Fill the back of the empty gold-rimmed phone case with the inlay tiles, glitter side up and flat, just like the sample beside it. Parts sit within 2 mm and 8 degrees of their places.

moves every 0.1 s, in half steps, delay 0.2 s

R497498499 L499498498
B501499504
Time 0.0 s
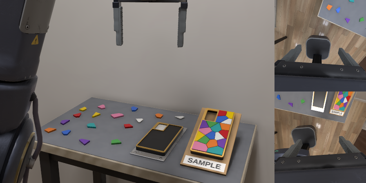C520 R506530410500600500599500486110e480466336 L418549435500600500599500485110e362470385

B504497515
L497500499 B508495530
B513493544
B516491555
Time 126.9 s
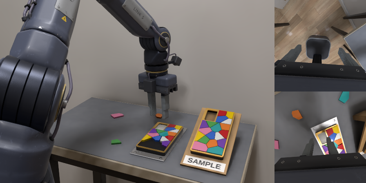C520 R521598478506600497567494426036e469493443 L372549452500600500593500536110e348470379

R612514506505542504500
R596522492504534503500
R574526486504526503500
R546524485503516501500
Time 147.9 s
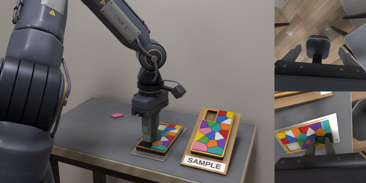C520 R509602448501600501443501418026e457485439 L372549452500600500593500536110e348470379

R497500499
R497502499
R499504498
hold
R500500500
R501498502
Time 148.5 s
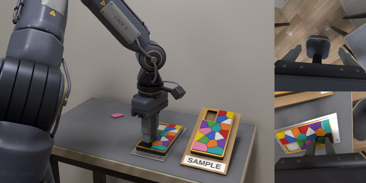C520 R508603448501600500443501418026e457486440 L372549452500600500593500536110e349470380

hold
R502498499
hold
hold
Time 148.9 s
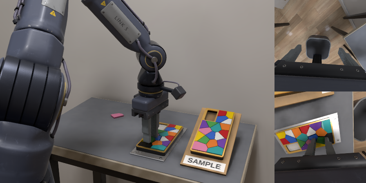C520 R509603448501600501443501418026e457486440 L372549452500600500593500536110e349470380

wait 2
R499498498501500502515
R499498498501500502504
R499498498500500500500
hold
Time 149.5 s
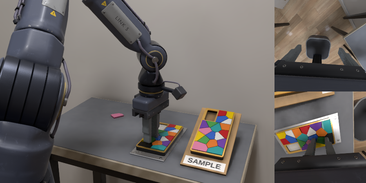C520 R509603448500600501443501418033e457486440 L372549452500600500593500536110e349470380

hold
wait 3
R499490498
R496480502500498500508
R488472520500486500500
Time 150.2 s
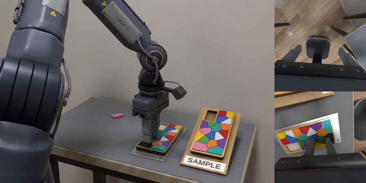C520 R509603448501600500443501418030e457486440 L372549452500600500593500536110e349470380

R475472543500470500500
R459476572500452500500
R445482597500436500500
R438492610500428500500e461520516
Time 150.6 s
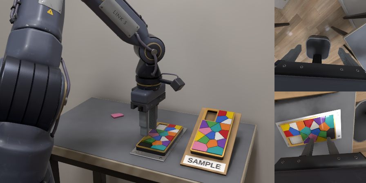C520 R505598455500600500456501410038e452484438 L372549451500600500593500536110e349470380

R435500616500424500500e466530525
R436510615500426500500
R441518610500430500500
R448526593500438500500
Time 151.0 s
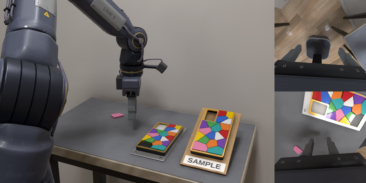C520 R492597479500600500507500400038e445489442 L372549452500600500593500536110e349470379

R455530573502450499500
R471530543503470501500
R485526519503486501500
R496514502501496502500
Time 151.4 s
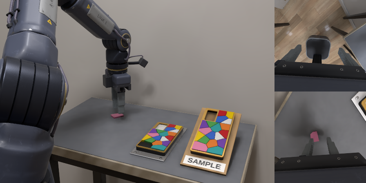C520 R482603498501600500547499412038e444497449 L372549452500600500593500536110e349470379

hold
hold
hold
hold
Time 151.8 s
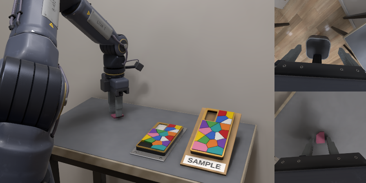C520 R481606499500600500550500413038e444499450 L372549452500600500593500536110e349470379

R497500499
R496504497
R496508497500498500500
R498506496
R499502498
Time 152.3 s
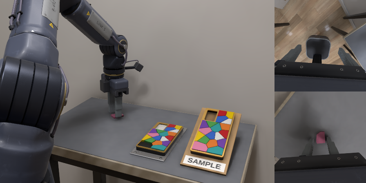C520 R481607499500600500550500414038e444499450 L372549452500600500593500536110e349470379

hold
R501498497502500499483
hold
hold
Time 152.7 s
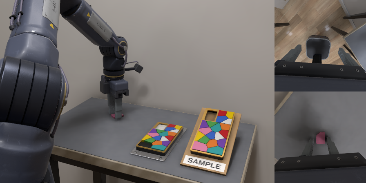C520 R481608499500600500551500414038e444499450 L372549452500600500593500536110e349470379

hold
hold
hold
hold
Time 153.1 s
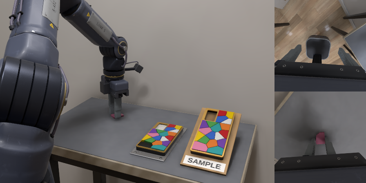C520 R481607499500600501551500414027e444499450 L372549452500600500593500536110e349470379

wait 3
R499484494500504500500
R503470485500508500500
R513460461502518499500
R524460435504532498500e494456467
R535466412504544498500
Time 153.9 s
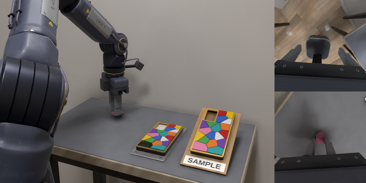C520 R482603495500600501545501411027e444495447 L372549452500600500593500536110e348470379

R541474397504554498500
R545484388504556500500
R548490382504558500500
R549498379504558500500e529466464
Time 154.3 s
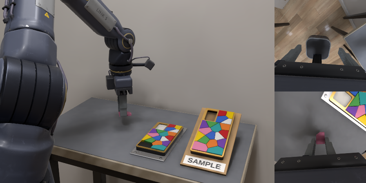C520 R490597475502600504510504401027e446484438 L372549452500600500593500536110e349470379

R546504385505556502500e533474469
R540512400505548502500
R534518414504540500500
R521518446502526499500
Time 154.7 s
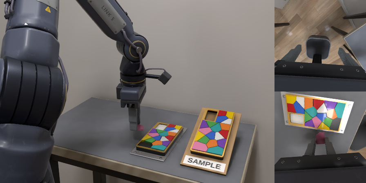C520 R500598451503600507470508405027e454478430 L372549452500600500593500536110e349470379

R511516469500514500500
R502508487500504500500
hold
R499498498
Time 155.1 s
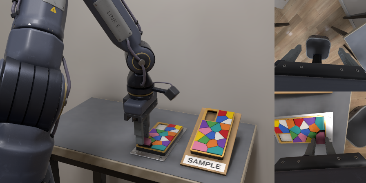C520 R503602444504600508458509409027e460478430 L372549452500600500593500536110e348470379

hold
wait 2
R502500499
hold
R501502497
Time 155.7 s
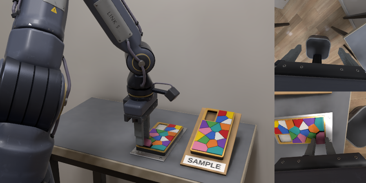C520 R503602444504600508459509409027e460478430 L372549452500600500593500536110e349470379

R499502498
R499504498
R499504498
hold
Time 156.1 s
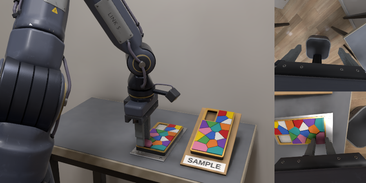C520 R503603444504600508458509409027e461478430 L372549452500600500593500536110e349470379

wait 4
R499498498500500500515
R499498498500500500505
hold
hold
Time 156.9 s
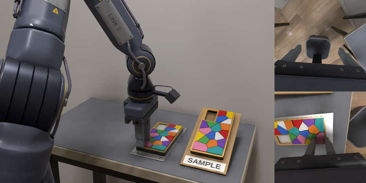C520 R504603444504600508458509409027e461479431 L372549452500600500593500536110e349470379

hold
hold
hold
hold
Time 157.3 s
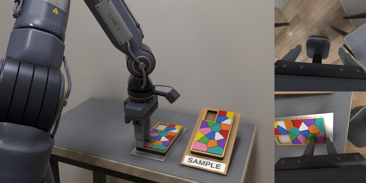C520 R504603444504600508459509409032e461479431 L372549452500600500593500536110e349470379

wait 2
R498490496
R498478496502502499540
R499456498500502500540
R505434504500500500540
R516410521496498502540
R529400534495500503540
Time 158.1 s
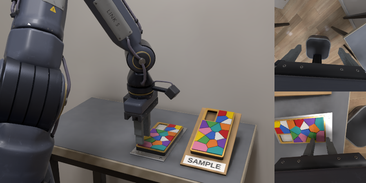C520 R504597444504600508458509410032e456475426 L372549452500600500593500536110e349470379

R542418546491500505540e475514522
R546454548489500506538e504530546
R539486540490500503500
R522506525
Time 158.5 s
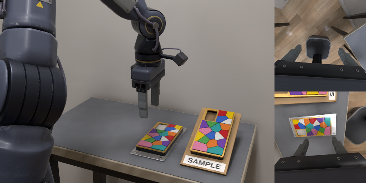C520 R510580452502600504458504409072e451476428 L372549451500600500593500536110e349470380

R508508507
R500502500501500502500
R499498498
hold
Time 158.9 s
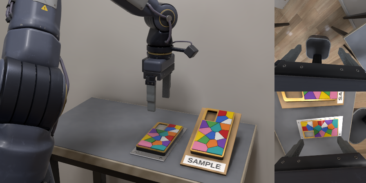C520 R515580456501600500458500409100e453479432 L372549452500600500593500536110e348470379

hold
hold
hold
hold
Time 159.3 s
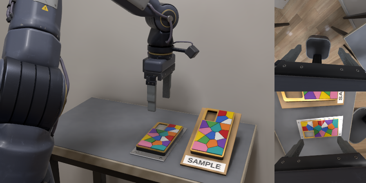C520 R515580457500600500458500409100e454479432 L372549452500600500593500536110e348470379

hold
hold
hold
hold
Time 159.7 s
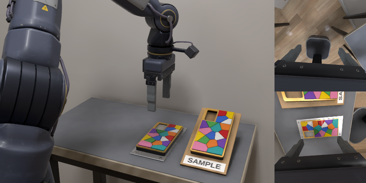C520 R515580457500600500458500409100e454479432 L372549452500600500593500536110e349470379

hold
hold
hold
hold
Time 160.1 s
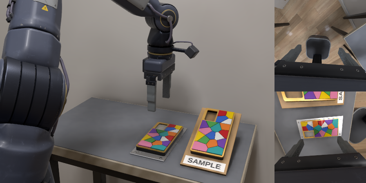C520 R515580457500600500458500409100e454479432 L372549452500600500593500536110e349470379

done
